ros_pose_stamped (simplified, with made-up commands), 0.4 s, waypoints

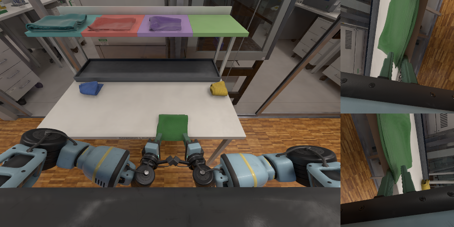R 445 -72 812, 92 21 -33, 34 0 94, 17. L 445 50 813, 92 -21 -34, -35 0 -94, 17. Base. Head 0 52. Camera 170 0 1346, 62 0 -78, 0 -100 0
right_pose: {position: {x: 0.4452, y: -0.0722, z: 0.8121}, orientation: {x: 0.534, y: 0.617, z: 0.465, w: 0.344}}
right_gripper: {position: 0.0171}
left_pose: {position: {x: 0.4452, y: 0.0501, z: 0.8128}, orientation: {x: -0.534, y: 0.621, z: -0.461, w: 0.342}}
left_gripper: {position: 0.0171}
base: {forward: 0.0000, left: 0.0000, turn_left: 0.000}
head: {pan: -0.001, tilt: 0.899}

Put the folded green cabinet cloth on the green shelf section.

right_pose: {position: {x: 0.4432, y: -0.0722, z: 0.8081}, orientation: {x: 0.538, y: 0.617, z: 0.460, w: 0.343}}
right_gripper: {position: 0.0090}
left_pose: {position: {x: 0.4432, y: 0.0501, z: 0.8088}, orientation: {x: -0.535, y: 0.619, z: -0.464, w: 0.340}}
left_gripper: {position: 0.0052}
base: {forward: 0.0004, left: 0.0000, turn_left: 0.000}
head: {pan: -0.001, tilt: 0.898}
